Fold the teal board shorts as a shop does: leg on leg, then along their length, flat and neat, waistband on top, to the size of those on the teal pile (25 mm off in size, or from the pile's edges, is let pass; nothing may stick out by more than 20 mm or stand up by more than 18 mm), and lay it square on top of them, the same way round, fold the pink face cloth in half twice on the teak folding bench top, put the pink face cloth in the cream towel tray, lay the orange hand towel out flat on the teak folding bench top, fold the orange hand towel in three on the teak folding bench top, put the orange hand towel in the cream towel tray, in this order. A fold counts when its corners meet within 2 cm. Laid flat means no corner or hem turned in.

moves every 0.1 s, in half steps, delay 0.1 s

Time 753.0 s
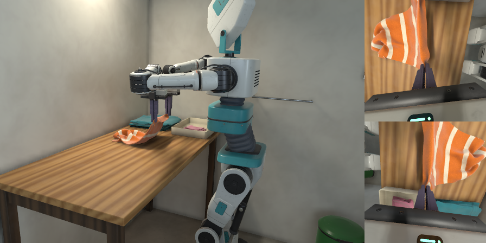C513 R478582659500600500407500538004e538503702 L462579604502599510598500483005e456520522

R496496502501500502500 L495496502501502502500
R492490501500500504500 L488490503502504504500
R487480501501500508500 L478484505501506508500
R481474502502500510500 L468478507500508511500
R475464502502500514500 L460472509502512514500
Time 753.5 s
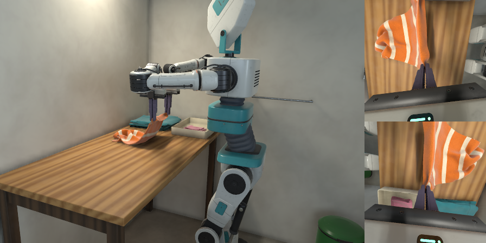C513 R476580659496600500407497537004e539502703 L460577604499599511598504480005e456519522

R469458503502500519500 L455466511504516518500
R465454504502498521500 L452460510502516521500
R465450504502498521500 L452456510502516521500
R465450504504500520500 L454454509504512520500
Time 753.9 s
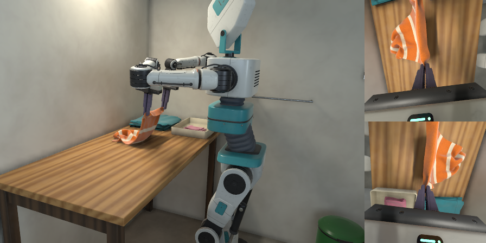C513 R469571660484599502408484537004e541499703 L450570606488598513594516470005e456515523

R464448503504500520500 L458454508504508520500
R462446503507500521500 L458452508507504521500
R463446505508500523500 L459448507509502520500
R463446505510500522500 L463446505510500522500
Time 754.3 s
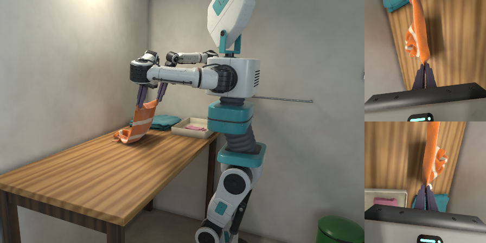C513 R461559661469595505412469536004e542495703 L440560608474595518588531465005e457510522

R463446505509500520500 L465444504508500523500
R463444505509500520500e501478493 L465442504507500521500
R463444505508500523500e503476492 L464442503509500520500
R460444504508500523500 L464444503510500522500
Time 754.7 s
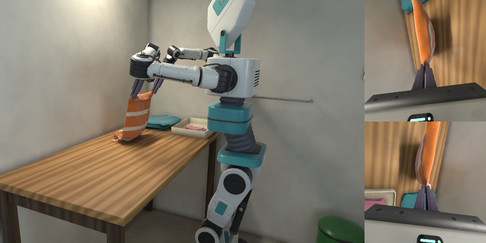C513 R453547662454588511418453533004e542491702 L432547610459588524582547467005e457505520

R461444506509500520500 L463444505510500522500
R461444506509500520500 L462444508509500520500
R461446506507500521500 L461446506506500519500
R461446506507500521500 L461446506506500519500
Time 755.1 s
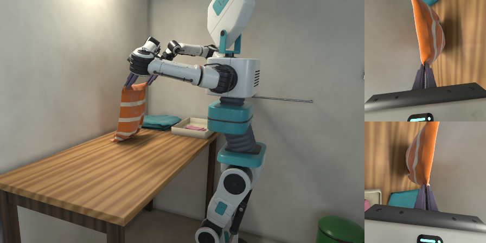C513 R445535663441579516426439530004e542487700 L424535611446579530573561470005e458501518

R459448507508500518500 L460448509508500518500
R458448508508500518500 L458448508508500518500
R458448508508500518500 L458448508508500518500
R459448507508500518500 L458448508508500518500
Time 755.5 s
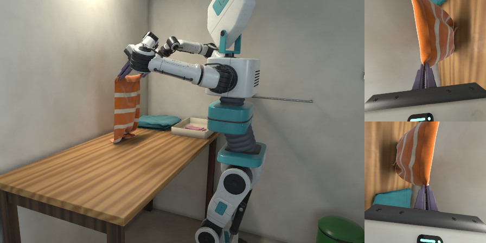C513 R435523664431569521436428526004e540485698 L415523612436569534564572474005e459498518

R458448509506500519500 L458448509508500518500
R458448509506500519500e493488488 L458448509508500518500
R459450511508500518500 L459450511508500518500
R461450510507500516500 L461452510505500517500
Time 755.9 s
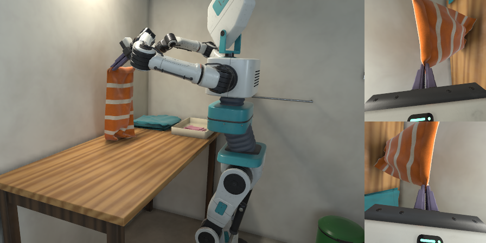C513 R426512666422558524446419522004e538483695 L405511614428558537554581478005e459497518

R461454510505500515500 L461454510505500515500
R465460511504500514500 L467460510506500513500
R473468508505500511500 L475468509505500511500
R483478505503500507500 L483478505503500507500
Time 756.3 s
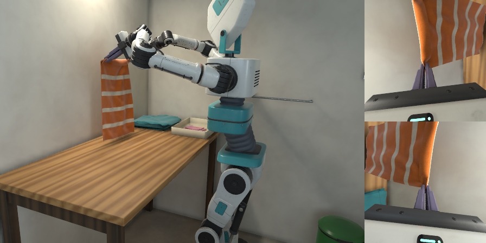C513 R418502669417549526455413519004e535482692 L397502616422549539545587481005e459495520

R491486504 L488486503502500505500
R495494502 L494492501
R497498499501500502500 L498498501
hold
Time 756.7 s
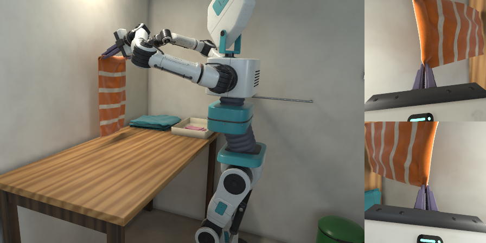C513 R415498670415546527458411518004e534481691 L394498617420545540542589483005e459495521

hold
hold
hold
hold
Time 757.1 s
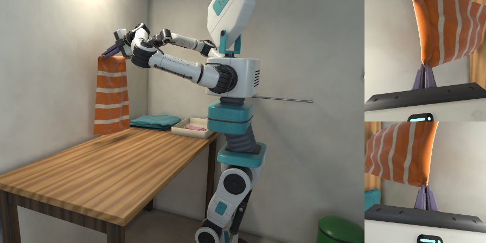C513 R415498670415545527458411517004e534481691 L394498617420545540542589483005e459495521

hold
hold
hold
hold
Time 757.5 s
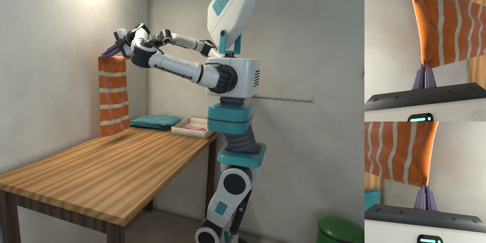C513 R415498670415545527458411517004e534481691 L394498617420545540542589483005e459495521

hold
hold
hold
hold
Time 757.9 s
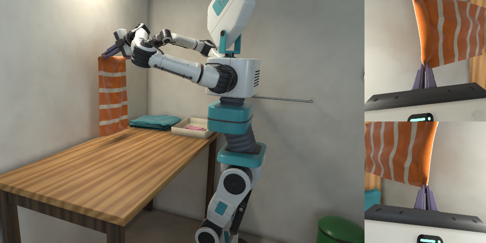C513 R415498670415545527458411517004e534481691 L394498617420545540542589483005e459495521

hold
hold
hold
hold
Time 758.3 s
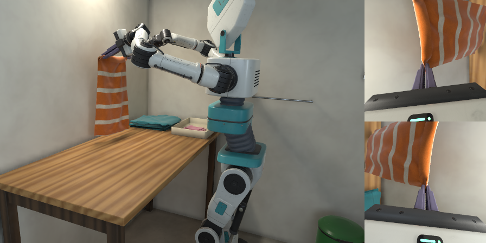C513 R415498670415545527458411517004e534481691 L394498617420545540542589483005e459495521

hold
hold
hold
hold
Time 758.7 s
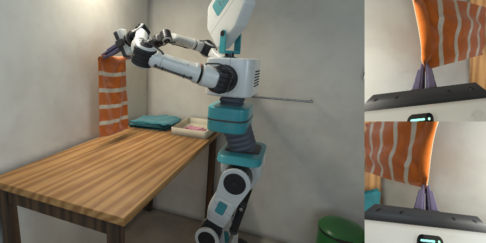C513 R415498670415545527458411517004e534481691 L394498617420545540542589483005e459495521

hold
hold
hold
hold
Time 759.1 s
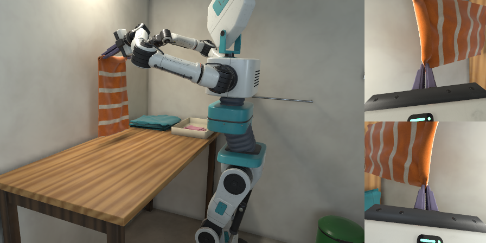C513 R415498670415545527458411517004e534481691 L394498617420545540542589483005e459495521

hold
hold
hold
hold
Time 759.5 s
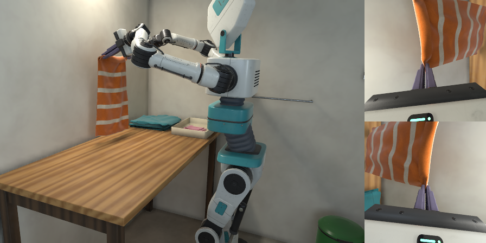C513 R415498670415545527458411517004e534481691 L394498617420545540542589483005e459495521

hold
hold
hold
hold
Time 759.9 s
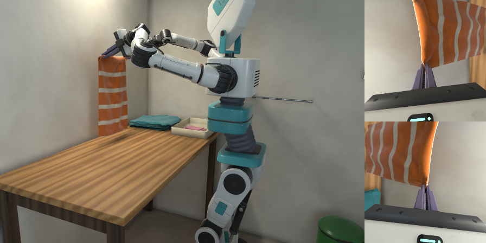C513 R415498670415545527458411517004e534481691 L394498617420545540542589483005e459495521

hold
hold
hold
hold
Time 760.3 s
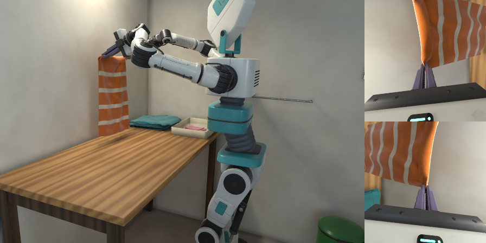C513 R415498670415545527458411517004e534481691 L394498617420545540542589483005e459495521

hold
hold
hold
hold
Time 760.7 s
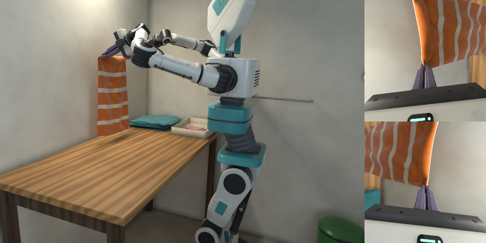C513 R415498670415545527458411517004e534481691 L394498617420545540542589483005e459495521

hold
hold
hold
hold
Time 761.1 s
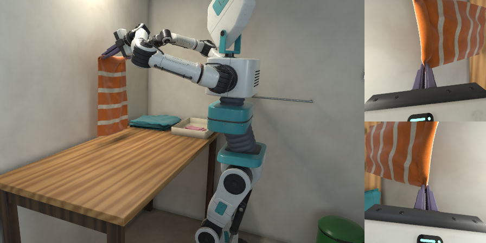C513 R415498670415545527458411517004e534481691 L394498617420545540542589483005e459495521

hold
hold
hold
hold
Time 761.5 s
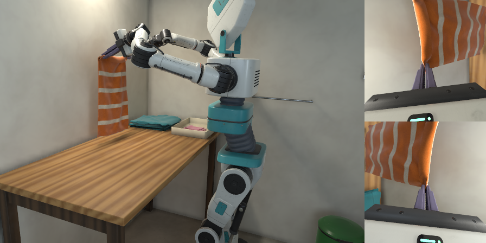C513 R415498670415545527458411517004e534481691 L394498617420545540542589483005e459495521

hold
hold
hold
hold
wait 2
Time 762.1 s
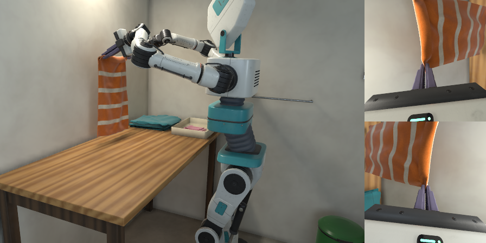C513 R415498670415545527458411517004e534481691 L394498617420545540542589483005e459495521

hold
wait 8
R495500502 L495500502
R489500505 L488500503
R482502508 L481502506500500500500
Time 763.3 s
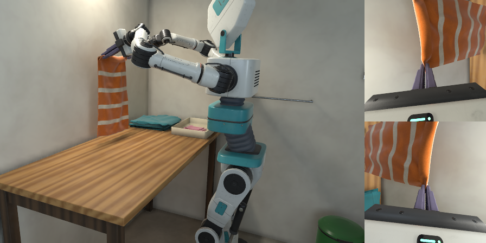C513 R414498670415545527458411517004e534481691 L393498618420545540542589483005e459495521

R478502510500500500500 L478504510501500497500
R476506510499500498500 L476508510
R478510510 L476512510499500498500
R484522507499500498500 L483522505
